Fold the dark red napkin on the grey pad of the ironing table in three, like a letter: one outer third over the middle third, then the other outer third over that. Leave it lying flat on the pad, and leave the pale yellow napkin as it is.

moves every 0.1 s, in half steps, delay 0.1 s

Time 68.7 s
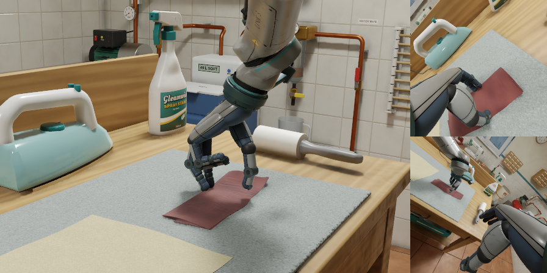C515 R600519440500600500422500562093t515490622i521603619m504605623r487605619l472601598e707460429 L510570450518598490585479452055t515487622i524418623m506418622r491469578l482468570e524482363

L504470498
L504462496
L504464496
L504478498
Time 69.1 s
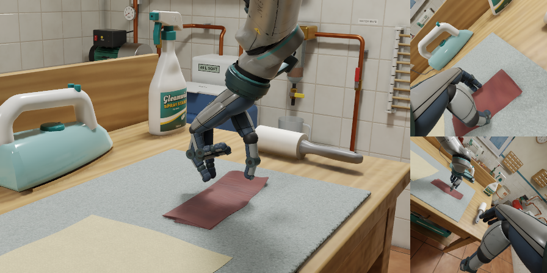C515 R600519441500600500422501562093t515490622i521603619m504605623r487605619l472601598e707460429 L511565449518598490585480452055t515487622i524418623m506418623r491469578l482468570e524480361

hold
hold
hold
L504480486502500502500t500506500i500494500m500493500
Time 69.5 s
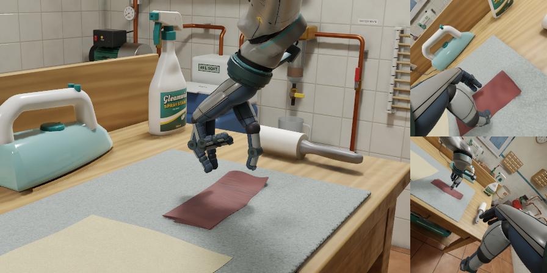C515 R600519441500600500422501562093t515490622i521603619m504605623r487605619l472601598e707460429 L512562449518598490585479452055t515487622i524418623m506418623r491469578l482468570e524479360

L511458472504500504500t500518500i500482497m500481500
L515442460504500506500t500522500i500480496m500478500
L517436454504500508500
L519434449504500510500
